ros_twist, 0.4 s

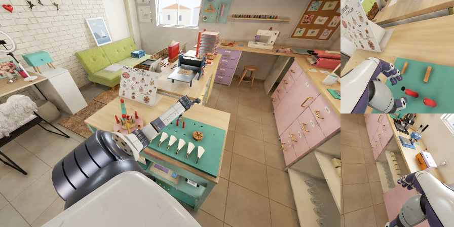R 514 -137 423, 0 0 -100, 96 -29 0, 96, tips 15 -12 123, 21 106 124, 4 106 125, -13 107 122, -28 104 102. L 548 527 116, 0 0 -100, -26 -97 0, 34, tips 15 -22 124, 24 -71 126, 7 -71 125, -10 -40 66, -21 -39 59. Head 51 42. Camera 103 65 720, 47 58 -67, 77 -63 0

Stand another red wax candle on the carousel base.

right_twist: {linear: {x: 0.000, y: 0.000, z: 0.000}, angular: {x: 0.00, y: 0.00, z: 0.00}}
right_gripper: {position: 0.096}
right_thumb: {thumb_x: 0.000, thumb_y: 0.000, thumb_z: 0.000}
right_index: {index_x: 0.000, index_y: 0.000, index_z: 0.000}
right_middle: {middle_x: 0.000, middle_y: 0.000, middle_z: 0.000}
right_ring: {ring_x: 0.000, ring_y: 0.000, ring_z: 0.000}
right_little: {little_x: 0.000, little_y: 0.000, little_z: 0.000}
left_twist: {linear: {x: 0.004, y: -0.001, z: -0.087}, angular: {x: 0.00, y: 0.00, z: 0.00}}
left_gripper: {position: 0.038}
left_thumb: {thumb_x: 0.001, thumb_y: 0.003, thumb_z: 0.000}
left_index: {index_x: 0.000, index_y: -0.003, index_z: 0.000}
left_middle: {middle_x: 0.000, middle_y: -0.003, middle_z: 0.000}
left_ring: {ring_x: 0.000, ring_y: 0.000, ring_z: 0.000}
left_little: {little_x: 0.000, little_y: 0.000, little_z: 0.000}
head: {pan: 0.00, tilt: 0.00}
